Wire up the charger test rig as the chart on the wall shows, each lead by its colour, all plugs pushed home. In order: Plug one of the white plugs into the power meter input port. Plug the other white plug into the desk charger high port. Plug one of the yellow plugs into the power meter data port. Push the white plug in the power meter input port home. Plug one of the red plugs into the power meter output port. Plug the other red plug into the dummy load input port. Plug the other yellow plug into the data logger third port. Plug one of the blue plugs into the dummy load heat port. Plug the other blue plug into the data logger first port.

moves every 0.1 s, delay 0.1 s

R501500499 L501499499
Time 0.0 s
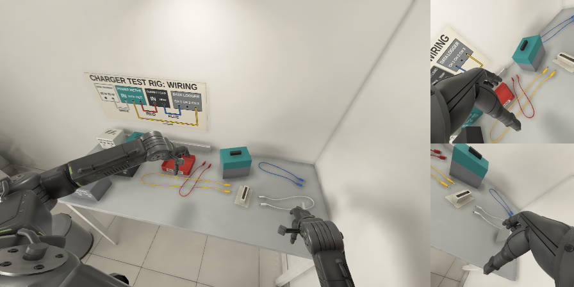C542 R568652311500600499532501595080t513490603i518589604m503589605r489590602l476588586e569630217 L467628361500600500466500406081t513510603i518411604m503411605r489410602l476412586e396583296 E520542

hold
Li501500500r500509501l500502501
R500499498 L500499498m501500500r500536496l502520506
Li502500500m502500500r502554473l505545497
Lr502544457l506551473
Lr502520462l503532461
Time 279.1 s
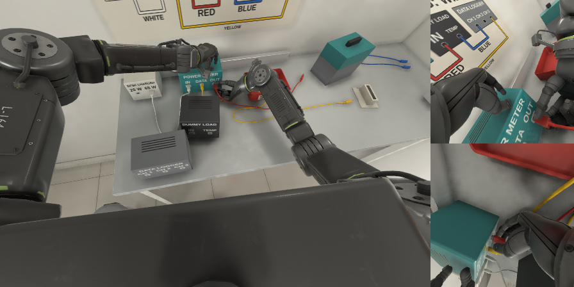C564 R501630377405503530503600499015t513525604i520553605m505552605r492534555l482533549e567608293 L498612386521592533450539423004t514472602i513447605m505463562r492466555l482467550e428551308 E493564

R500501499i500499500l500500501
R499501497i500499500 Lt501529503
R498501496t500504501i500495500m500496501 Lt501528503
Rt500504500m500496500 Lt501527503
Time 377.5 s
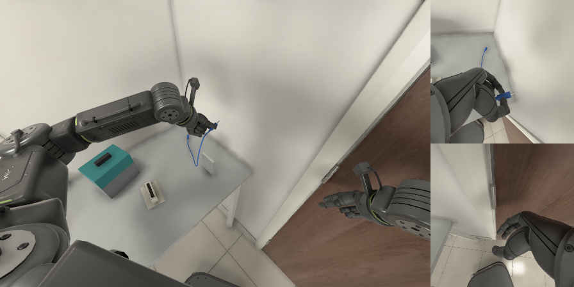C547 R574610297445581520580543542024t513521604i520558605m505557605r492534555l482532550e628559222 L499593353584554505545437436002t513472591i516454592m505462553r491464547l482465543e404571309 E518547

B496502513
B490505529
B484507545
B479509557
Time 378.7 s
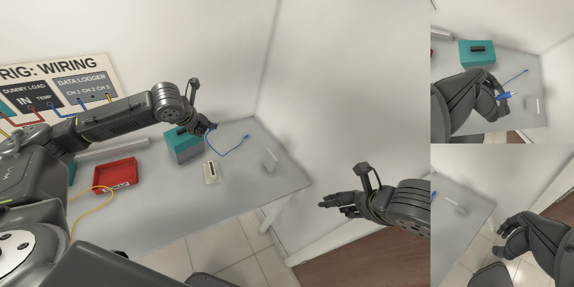C547 R574610298445581520580543542024t513521604i520558605m505557605r492534555l482532550e630559222 L500593353584554505545437436002t513472591i516454592m505462553r491464547l482465543e406571311 E518547

B500502510
B499503518
B497505528
B496506537
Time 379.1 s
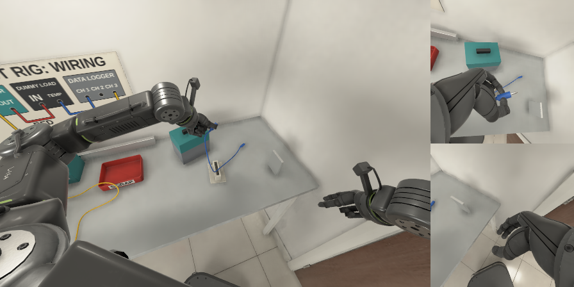C547 R573610297445581520579544542024t513521604i520558605m505557605r492534555l482532550e627559221 L499593353584555505545437437002t513472591i516454592m505462553r491464547l482465543e403571309 E518547

B495508546
B495509553
B494510560
B493511566
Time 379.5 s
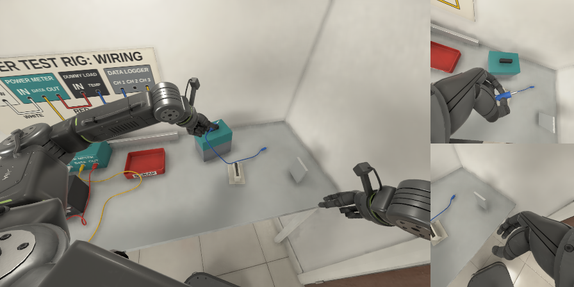C547 R574610297445581520580543543024t513521604i520558605m505557605r492534555l482532550e629559219 L499593353584554505545437436002t513472591i516454592m505462553r491464547l482465543e407571311 E518547

B492512571
B492512576
B492513580
B491513582
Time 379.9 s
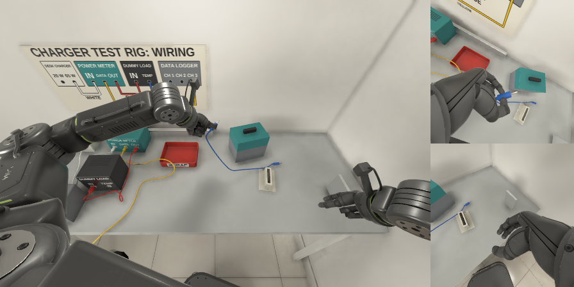C547 R574610297445581520579543543024t513521604i520558605m505557605r492534555l482532550e628559222 L499593353584554505545437436002t513472591i516454592m505462553r491464547l482465543e404571309 E518547

B491514583
B491514584
B491514584
B491513583
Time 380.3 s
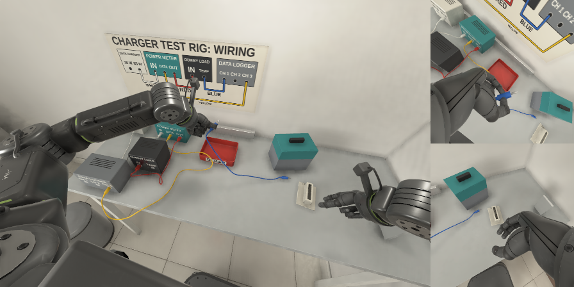C547 R574610297445581520579543542024t513521604i520558605m505557605r492534555l482532550e628559222 L499593353584554505545437436002t513472591i516454592m505462553r491464547l482465543e404571309 E518547

B492513580
B492512576
B492512572
B493511567
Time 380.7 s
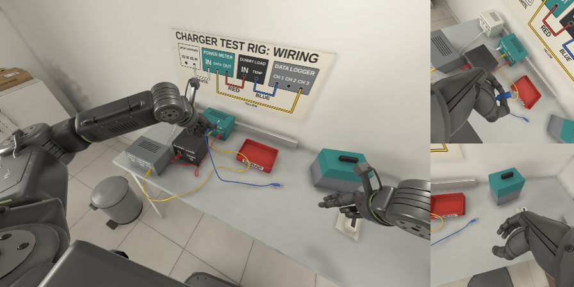C547 R574610297445581520580543542024t513521604i520558605m505557605r492534555l482532550e628559222 L499593353584554505545437436002t513472591i516454592m505462553r491464547l482465543e404571309 E518547

B494510560
B495508553
B495507546
B496506538
